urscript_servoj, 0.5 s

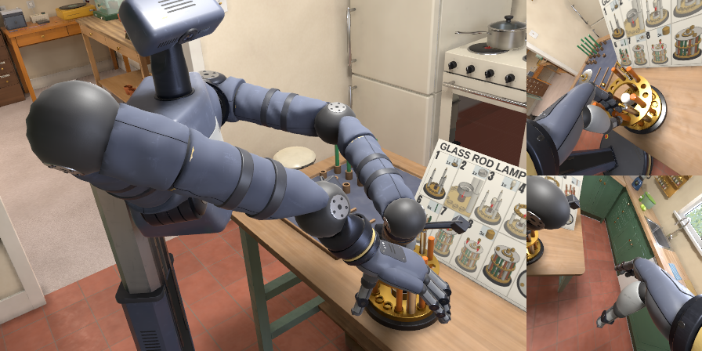R joints 6 134 -21 133 84 -23 51, 414 -372 340, 0 0 -100, 100 0 0, 96, tips 15 -12 123, 21 106 124, 4 106 125, -13 107 122, -28 104 102. L joints 81 -19 -102 56 -104 114 -22, 485 -82 175, -3 3 -100, -11 -99 -2, 4, tips 15 -36 125, 24 -55 125, 6 -56 126, -10 -43 56, -22 -42 51. Torso joints 784. Base. Camera 287 -917 892, -8 87 -49, 99 3 -11
servoj([0.1063, 2.3399, -0.3727, 2.3187, 1.4684, -0.3992, 0.8906]) # right
rq_move(0) # right
set_thumb([0.015, -0.012, 0.123]) # right
set_index([0.021, 0.106, 0.124]) # right
set_middle([0.004, 0.106, 0.125]) # right
set_ring([-0.013, 0.107, 0.122]) # right
set_little([-0.028, 0.104, 0.102]) # right
servoj([1.4178, -0.3257, -1.7775, 0.9856, -1.8186, 1.9958, -0.3898]) # left
rq_move(244) # left
set_thumb([0.015, -0.036, 0.125]) # left
set_index([0.024, -0.055, 0.125]) # left
set_middle([0.006, -0.056, 0.126]) # left
set_ring([-0.010, -0.043, 0.056]) # left
set_little([-0.022, -0.042, 0.051]) # left
set_torso([0.784])
set_base([0.000, 0.000, 0.0000])

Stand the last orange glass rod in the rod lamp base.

servoj([0.1066, 2.3402, -0.3729, 2.3188, 1.4693, -0.3991, 0.8897]) # right
servoj([1.4188, -0.3255, -1.7772, 0.9867, -1.8176, 1.9960, -0.3892]) # left
rq_move(229) # left
set_thumb([0.016, -0.032, 0.125]) # left
set_index([0.024, -0.058, 0.125]) # left
set_middle([0.007, -0.059, 0.126]) # left
set_little([-0.021, -0.042, 0.051]) # left
set_base([0.000, 0.000, -0.0001])
